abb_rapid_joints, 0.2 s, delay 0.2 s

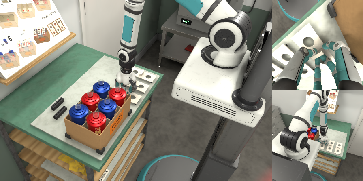R joints 6 62 113 1 5 -6, 464 -40 44, 0 0 -100, 100 0 0, 13, tips 0 -15 147, 35 -11 147, 9 12 148, -8 11 147, -35 -11 147. Torso joints 945. Base. Camera 42 810 967, 28 -67 -69, -89 -44 6
MoveAbsJ [5.9,61.7,113.2,0.8,5.1,-6.5], vmax, fine, tool0;
g_MoveTo 13.0;
Set_thumb [0.0,-14.9,147.1];
Set_index [34.6,-11.1,146.9];
Set_middle [8.5,11.8,147.6];
Set_ring [-8.0,11.4,147.4];
Set_little [-34.9,-11.5,146.8];
Set_torso [945.3];
Set_base [0.0,0.0,0.0];

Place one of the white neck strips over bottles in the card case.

g_MoveTo 0.0;
Set_thumb [0.0,-11.0,144.8];
Set_index [34.5,-11.6,147.2];
Set_middle [1.5,2.0,141.3];
Set_ring [-1.4,1.7,141.1];
Set_little [-34.6,-11.1,147.4];
